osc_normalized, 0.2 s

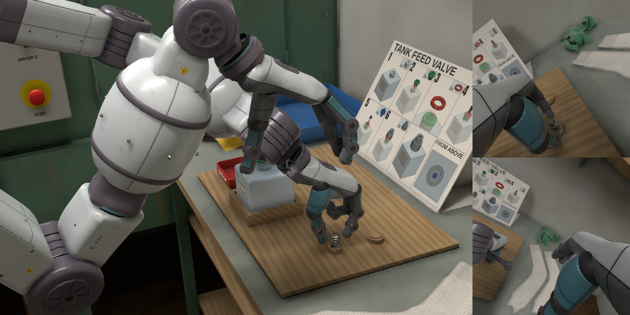R 601 -33 324, 1 0 -100, 100 0 1, 119, tips 21 -13 152, 30 130 154, 6 130 155. L 724 158 55, 0 -1 -100, -99 -17 1, 16, tips 21 -32 153, 23 -83 155, 9 -55 93. Base. Camera 388 -864 732, 13 89 -43, 98 -18 -7

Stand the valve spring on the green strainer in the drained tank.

[0.000, 0.000, 0.000, 0.000, 0.000, 0.000, -1.00, 0.000, 0.000, 0.000, 0.000, 0.000, 0.000, 0.000, 0.000, 0.000, 0.000, 0.000, 0.000, 0.000, 0.000, 0.000, 0.85, 0.001, -0.030, 0.000, 0.000, 0.027, 0.003, 0.000, 0.000, 0.000, 0.000, 0.000, 0.000]
